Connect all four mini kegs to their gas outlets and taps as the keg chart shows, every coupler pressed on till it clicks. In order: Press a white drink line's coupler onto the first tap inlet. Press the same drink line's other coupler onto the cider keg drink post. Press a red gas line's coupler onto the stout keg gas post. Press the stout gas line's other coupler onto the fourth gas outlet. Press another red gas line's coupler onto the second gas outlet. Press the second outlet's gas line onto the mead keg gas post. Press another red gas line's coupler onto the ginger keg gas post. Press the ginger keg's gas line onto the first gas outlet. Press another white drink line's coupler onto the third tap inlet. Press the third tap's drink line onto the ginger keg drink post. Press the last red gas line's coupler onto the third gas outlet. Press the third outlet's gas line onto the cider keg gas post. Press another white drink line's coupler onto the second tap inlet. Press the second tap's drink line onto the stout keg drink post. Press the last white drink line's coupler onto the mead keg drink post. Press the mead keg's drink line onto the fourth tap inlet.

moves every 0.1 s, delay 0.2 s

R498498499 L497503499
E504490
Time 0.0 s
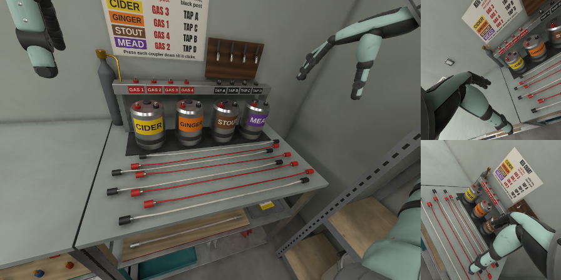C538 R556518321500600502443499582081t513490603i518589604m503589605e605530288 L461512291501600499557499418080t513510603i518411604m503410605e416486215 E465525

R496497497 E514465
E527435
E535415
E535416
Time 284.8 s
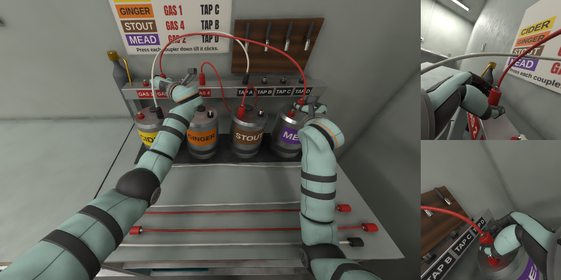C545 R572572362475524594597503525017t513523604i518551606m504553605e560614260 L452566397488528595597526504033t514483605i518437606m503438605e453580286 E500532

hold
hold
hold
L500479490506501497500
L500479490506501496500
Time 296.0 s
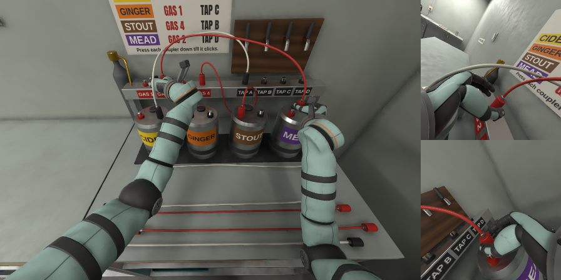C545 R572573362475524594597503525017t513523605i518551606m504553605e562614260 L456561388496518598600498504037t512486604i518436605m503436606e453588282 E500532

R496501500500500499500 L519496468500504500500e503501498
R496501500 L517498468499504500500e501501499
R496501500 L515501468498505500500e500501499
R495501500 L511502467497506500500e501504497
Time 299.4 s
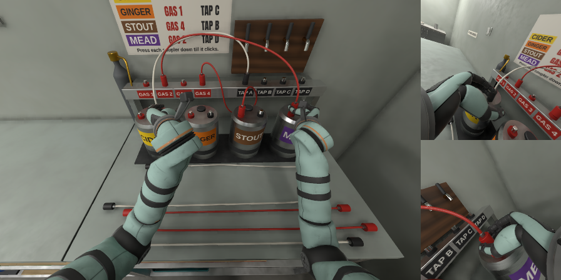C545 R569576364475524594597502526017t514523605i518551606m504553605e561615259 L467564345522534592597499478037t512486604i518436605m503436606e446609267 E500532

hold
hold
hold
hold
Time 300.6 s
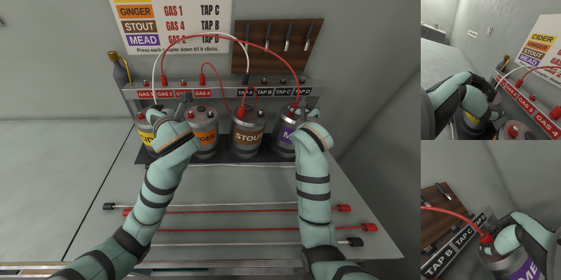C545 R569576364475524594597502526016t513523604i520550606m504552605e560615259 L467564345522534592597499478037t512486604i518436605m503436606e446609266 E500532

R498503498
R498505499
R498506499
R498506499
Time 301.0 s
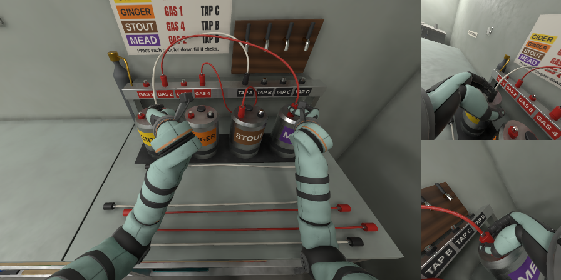C545 R569577364475524594597502526016t513524604i518551606m505552605e561615259 L467564345522534592597499478037t512486604i518436605m503436606e446609267 E500532

R498507499
R498508499
R498508499
R498508499
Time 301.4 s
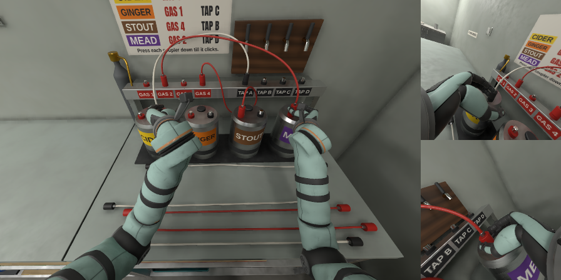C545 R569578364475523594597502526015t515524604i519551606m505552605e561616258 L467565345522534592597499478037t512486604i518436605m503436606e446609267 E500532

R498508499
R498509499
R498510500t501532485m499489495
R500500499499500500500 L499501499
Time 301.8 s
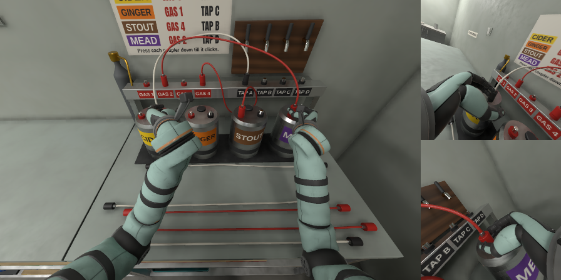C545 R570579364475523594597502526016t516524604i519551606m505553605e561616258 L467564345522534592597499478037t512486604i518436605m503436606e446609267 E500532

R499500499
hold
hold
R499502498 L499500498
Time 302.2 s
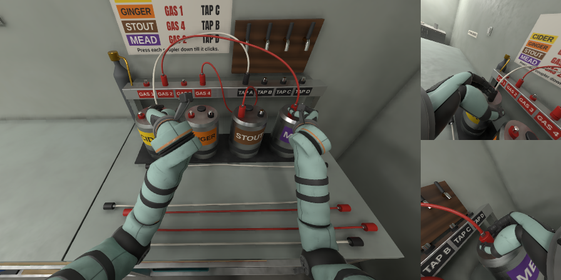C545 R570578364475523594597502525015t514524604i518550606m504552605e561616258 L467565345522534592597499478037t512486604i518436605m503436606e446609266 E500532

hold
R498502499
R498501499499500499500t503532486e514495505
R498500499
R499499499499499500500
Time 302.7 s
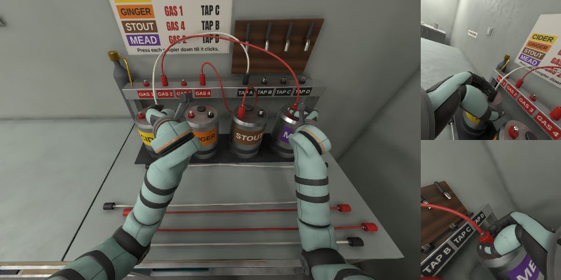C545 R570578364475523594597502525015t514524604i518550606m504552605e561616258 L467565345522534592597499478037t512486604i518436605m503436606e446609267 E500532

R498498498
R498498498500500500500
R498497498t505533485m500491496
R498496498
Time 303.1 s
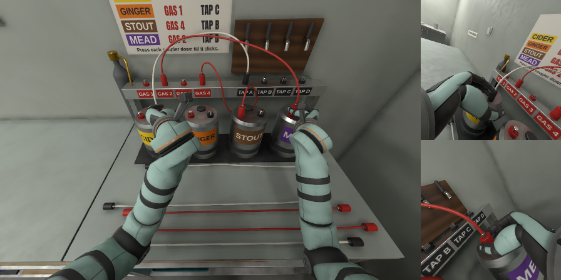C545 R569578364474525594597502526015t513523604i518550606m504552605e562615258 L467564344521534592597499478037t512486604i518436605m503436606e446609266 E500532

R498496497
R498495497
hold
R498495497
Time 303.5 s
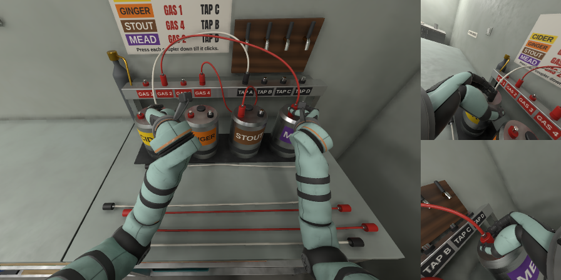C545 R569577363475525594597502526015t513523604i518550606m504552605e561615258 L467564344521534592597499478037t512486604i518436605m503436606e446609266 E500532

hold
hold
hold
Rt508533485
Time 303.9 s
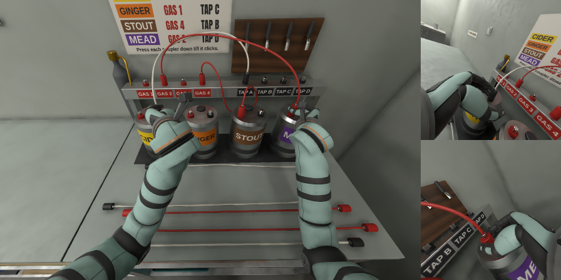C545 R569577363475525593597502526015t512523604i518549606m504552605e561615258 L467564344521534592597499478037t512486604i518436605m503436606e446609266 E500532

hold
R498498497
R498500497
R497503498
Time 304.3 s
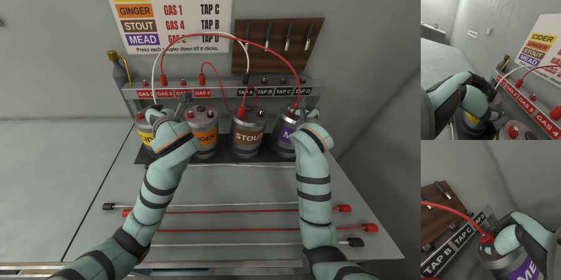C545 R569577363475525594597502526015t513523604i518550606m504552605e561615258 L467564344521534592597499478037t512486604i518436605m503436606e446609266 E500532

R497505498e513497501
R497505499
hold
hold
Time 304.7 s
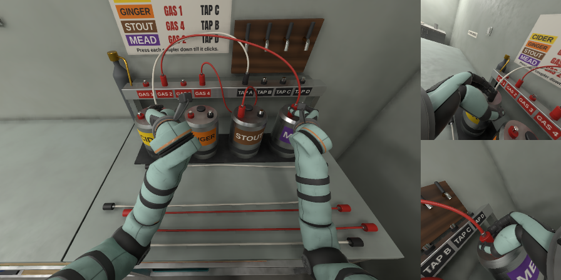C545 R569578364475524594597502526015t516524604i518550606m504552605e562616258 L467565344521534592597499478037t512486604i518436605m503436606e446609266 E500532

hold
hold
hold
R497502499t501523491i498483493m499493497
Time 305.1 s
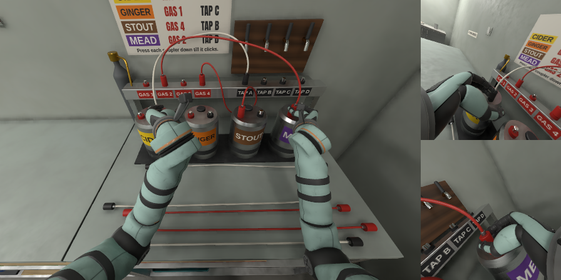C545 R569578364475524594597502526015t517524604i518551606m504552605e562616258 L467565345521534592597499478037t512486604i518436605m503436606e446609266 E500532

R497501499t500507498i499495498m500498499
Rt500499500i501500500m500501500
Rt501499500i501501500m501501500
Rt501498500i501501500m500502500
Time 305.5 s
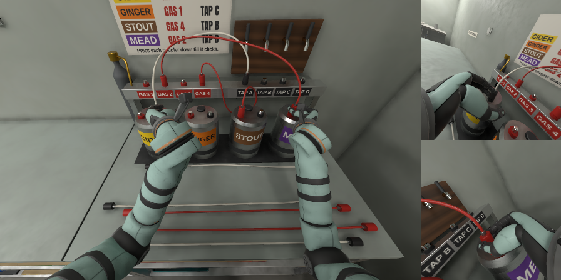C545 R569578364475524594597502526016t517524604i517552606m504553605e562615258 L467565345521534592597499478037t512486604i518436605m503436606e446609267 E500532

Rt500498500i500502500m500502500
R497500498t499495500i500507499m500506500
Rt497492500i499512499m500510500
Rt497494500i499509499m499508500
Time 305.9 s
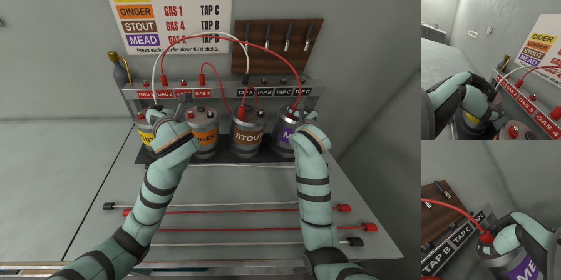C545 R569579364475524594597502526021t517521605i519554606m504555605e562616258 L467565345521534592597499478037t512486604i518436605m503436606e446609266 E500532

Rt497497500
Rt498499500
B495500500
Rt499500500 B481500500
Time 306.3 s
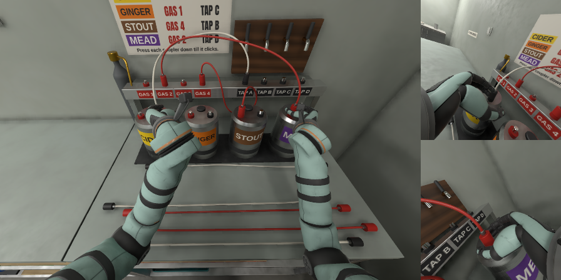C545 R569578364475524594597502526037t514515605i518564605m504564605e562616258 L467565344522534592597499478037t512486604i518436605m503436606e446609266 E500532

B467500500
B458501499
B455502500
B463501503
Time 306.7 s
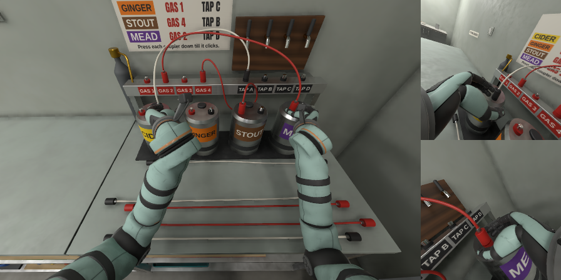C545 R569578363475524594597502526037t513514605i518564605m503564605e560616255 L467564344522534592597499477037t512486604i518436605m503436606e444609263 E500532

B484500501
hold
hold
hold
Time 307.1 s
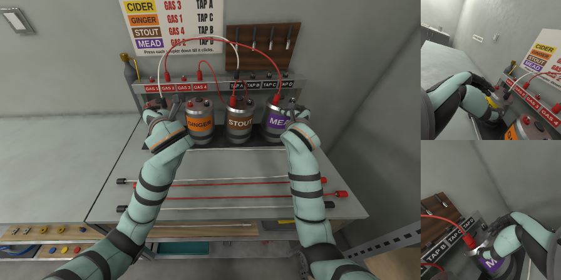C544 R564578370475523594597501526037t513514605i518564605m503564605e556616269 L462565351522533592597499478037t512486604i518436605m503436606e438611276 E500532

hold
hold
hold
hold
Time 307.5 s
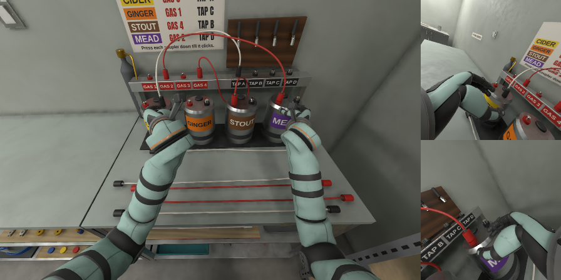C544 R564579368475524594597502526037t513514605i518564605m503564605e555616264 L462565349521534592597499478037t512486604i518436605m503436606e437611271 E500532

hold
hold
R499498497 L499498496501500500500
hold
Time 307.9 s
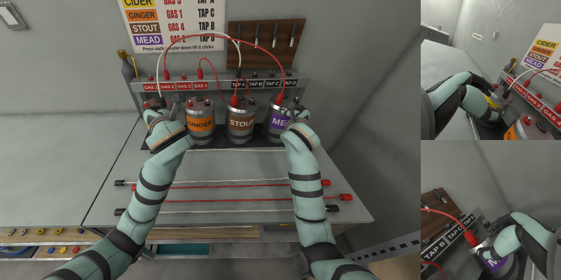C544 R564579368475524594597502526037t513514605i518564605m503564605e555616264 L463566349521534592597499478037t512486604i518436605m503436606e438610271 E500532

hold
L497503501
R498502500500500500500
hold
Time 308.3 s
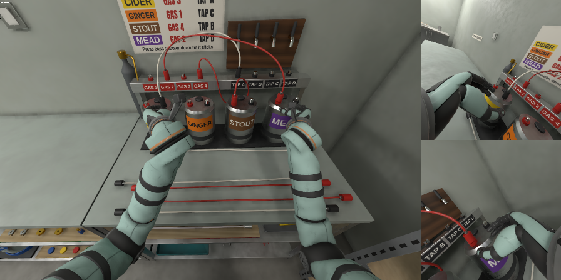C544 R565579368475524594597502526037t513514605i518564605m503564605e555616265 L463565348521533592597500478037t512486604i518436605m503436606e438611271 E500532

hold
R497501499499499498500t500501500i500499500m500499500 L495505498499501501500t500499500i500501500m500501500
R498501498498498497500t500505500i500498500 L491509496497502502500t500497500i500502500m500502499
R499501497497497496500t500501500i500499500 L486514496496504504500t500499500i500501500m500501500
